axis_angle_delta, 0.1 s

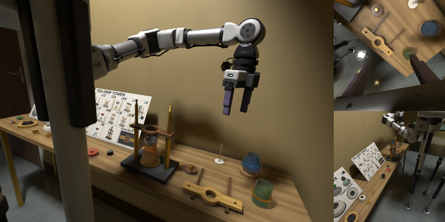R 453 -447 312, 0 0 -100, 75 -67 0, 78. Base. Camera -72 -369 432, 92 26 -28, 29 -96 6

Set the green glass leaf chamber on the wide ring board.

position: -0.5 -3.9 -2.9; rotation: -0.23 -0.09 -0.97 0.7
base: 0.0 0.0 0.0
